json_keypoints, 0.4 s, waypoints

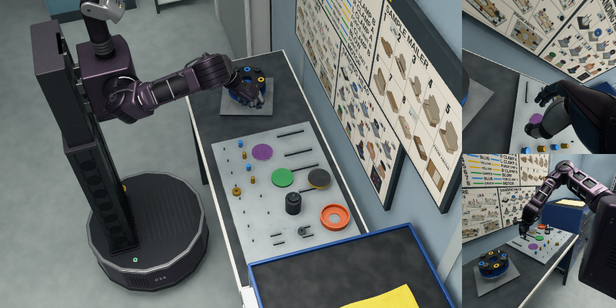R 475 -105 165, 0 1 -100, 86 -50 0, 40, tips 13 13 104, 20 65 105, 5 66 105, -8 34 55, -18 33 50. Base. Camera 129 -1400 1577, 12 61 -78, 96 -28 -7
{"arm": {"points": [474.7, -106.2, 285.0, 448.9, -90.2, 165.1, 501.0, -120.4, 165.0], "thumb": [12.8, 12.8, 104.3], "index": [19.7, 65.3, 105.0], "middle": [5.3, 65.8, 105.2], "ring": [-8.2, 34.1, 55.4], "little": [-17.6, 32.8, 50.1]}, "base": [0.0, 0.0, 0.000]}

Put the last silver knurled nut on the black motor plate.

{"arm": {"points": [462.2, -269.0, 284.9, 435.8, -255.2, 164.9, 489.9, -281.4, 165.0], "thumb": [12.9, 12.7, 104.4], "index": [19.7, 65.3, 105.1], "middle": [5.4, 65.7, 105.2], "ring": [-8.3, 34.2, 54.9], "little": [-17.4, 32.8, 50.1]}}
